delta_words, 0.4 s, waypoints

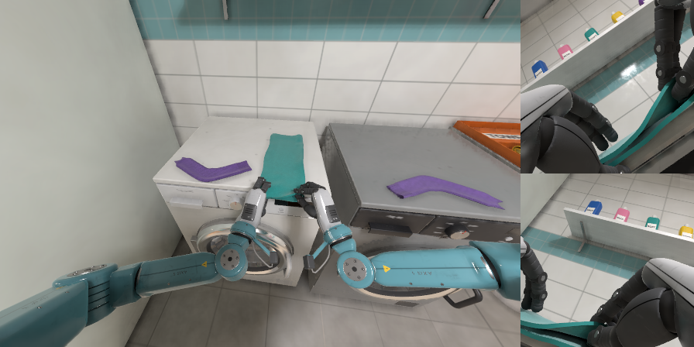R 113 371 353, -43 39 81, 8 -88 47, 0, tips 14 36 126, 21 51 126, 3 50 127. L 18 393 375, 31 43 85, -6 90 -43, 29, tips 15 -25 124, 21 -69 125, 5 -69 125. Base. Head 9 40. Camera 396, 0 65 76, 100 0 0

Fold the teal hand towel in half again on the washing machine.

R right 2 up 4t502518494i499489496m501493496 L right 0 tipaway 0 open 1t500500500i500500500m500500500 B500500500 E500500
